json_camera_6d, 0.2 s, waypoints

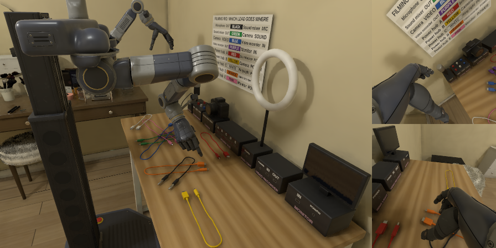R 52 98 924, 49 76 42, 10 42 -90, 51, tips 15 0 125, 15 88 126, 6 43 75, -10 40 66, -21 39 60. L -137 -428 1271, -1 91 42, -96 12 -27, 96, tips 15 12 123, 21 -106 124, 4 -106 125, -13 -107 122, -28 -104 102. Base. Camera 567, 0 -91 -43
{"right": {"position": [0.052, 0.098, 0.924], "rotation": [0.865, -0.484, -0.131, 0.101, 0.424, -0.900], "gripper": 0.051, "thumb": [0.015, 0.000, 0.125], "index": [0.015, 0.088, 0.126], "middle": [0.006, 0.043, 0.075], "ring": [-0.010, 0.040, 0.066], "little": [-0.021, 0.039, 0.060]}, "left": {"position": [-0.137, -0.428, 1.271], "rotation": [0.292, 0.406, -0.866, -0.956, 0.119, -0.267], "gripper": 0.096, "thumb": [0.015, 0.012, 0.123], "index": [0.021, -0.106, 0.124], "middle": [0.004, -0.106, 0.125], "ring": [-0.013, -0.107, 0.122], "little": [-0.028, -0.104, 0.102]}, "base": [0.000, 0.000, 0.000]}

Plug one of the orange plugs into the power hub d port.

{"right": {"position": [0.053, 0.116, 0.934], "rotation": [0.867, -0.476, -0.146, 0.080, 0.424, -0.902], "gripper": 0.038, "thumb": [0.015, 0.009, 0.125], "index": [0.015, 0.077, 0.126], "middle": [0.006, 0.043, 0.075], "ring": [-0.010, 0.040, 0.066], "little": [-0.021, 0.039, 0.060]}, "left": {"position": [-0.137, -0.428, 1.271], "rotation": [0.292, 0.407, -0.866, -0.956, 0.120, -0.266], "gripper": 0.096, "thumb": [0.015, 0.012, 0.123], "index": [0.021, -0.106, 0.124], "middle": [0.004, -0.106, 0.125], "ring": [-0.013, -0.107, 0.122], "little": [-0.028, -0.104, 0.102]}, "base": [0.000, 0.000, 0.000]}
